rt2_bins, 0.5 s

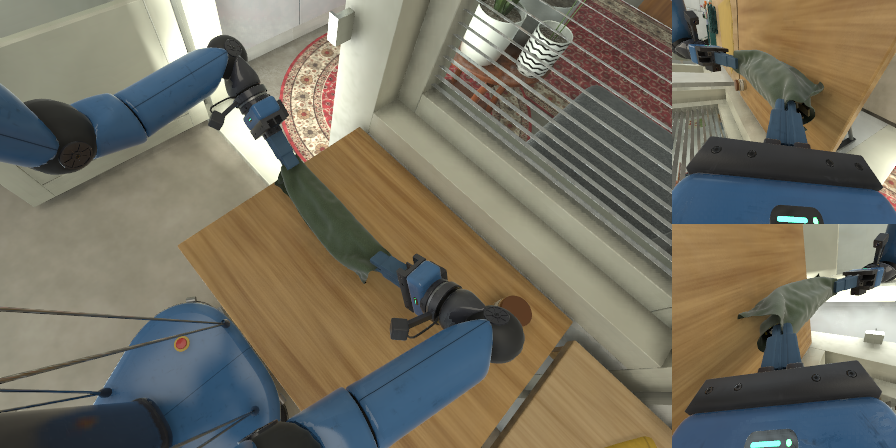R 532 -130 98, 0 84 -54, 0 54 84, 2. L 532 142 102, 0 -84 -54, 0 54 -84, 3. Base. Camera 293 -200 679, 35 27 -90, 76 -65 9

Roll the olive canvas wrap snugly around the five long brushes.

0 110 128 121 128 128 128 252 110 128 121 128 128 128 240 128 128 128
